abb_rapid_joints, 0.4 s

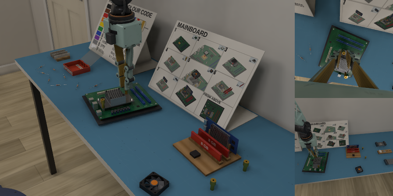R joints 23 46 121 2 12 -27, 636 -254 89, 2 0 -100, 4 -100 0, 22. Torso joints 232. Camera 75 -1125 632, 52 68 -51, 79 -61 0
MoveAbsJ [23.0,46.4,120.7,1.8,11.8,-27.0], vmax, fine, tool0;
g_MoveTo 22.0;
Set_torso [232.1];

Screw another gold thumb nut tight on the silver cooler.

g_MoveTo 0.0;
